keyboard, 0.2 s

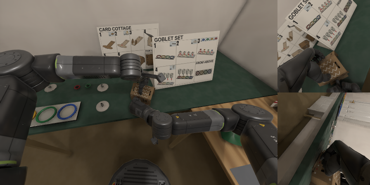R -1 453 301, 13 50 86, -99 5 12, 0, tips 21 44 80, 18 48 124, 6 43 74, -10 40 66, -22 39 59. L 21 383 352, -1 100 0, -36 0 -93, 59, tips 15 -11 124, 21 -85 125, 4 -86 125, -13 -82 122, -27 -82 110. Base. Head 3 40. Camera 472, -1 77 64, 100 1 0

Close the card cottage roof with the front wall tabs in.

R> d1 r1 w2 L> x15 thumb 0 3 0 index 0 -1 0
